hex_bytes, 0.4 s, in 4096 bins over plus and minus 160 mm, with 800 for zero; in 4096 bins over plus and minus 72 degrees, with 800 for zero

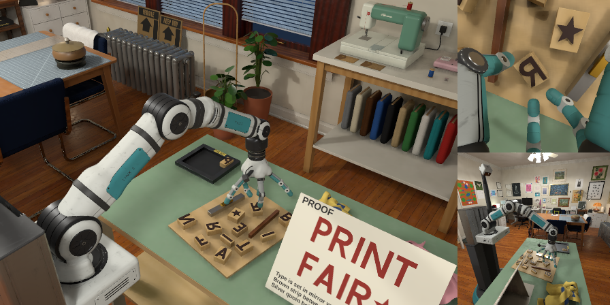R 109 978 1185, 3 99 -16, -20 16 97, 53, tips 0 -52 147, 111 -36 129, 15 21 147, -16 21 147, -111 -36 129. Base. Camera 1044, 1 56 83, 100 -1 0

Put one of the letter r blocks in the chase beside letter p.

82884295F8037FA802A91800800800800800800800800800800800800800800800800800800
